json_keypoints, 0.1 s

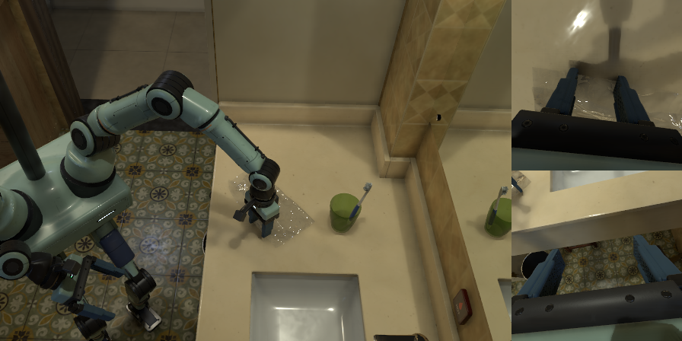R 346 -49 940, 54 54 -64, 71 -71 0, 94. L 373 387 797, -1 -4 -100, -99 12 0, 50. Camera 918 -158 1961, -46 45 -77, 69 73 1
{"right": {"points": [281.4, -113.7, 1017.0, 306.0, -8.4, 939.9, 386.7, -88.9, 939.9]}, "left": {"points": [374.6, 391.7, 917.0, 339.0, 391.4, 797.3, 408.0, 382.8, 796.9]}}

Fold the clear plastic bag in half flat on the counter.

{"right": {"points": [281.8, -113.6, 1017.0, 306.4, -8.2, 939.9, 387.1, -88.7, 939.9]}, "left": {"points": [389.3, 376.7, 914.9, 353.6, 375.6, 795.2, 422.5, 365.8, 795.0]}}
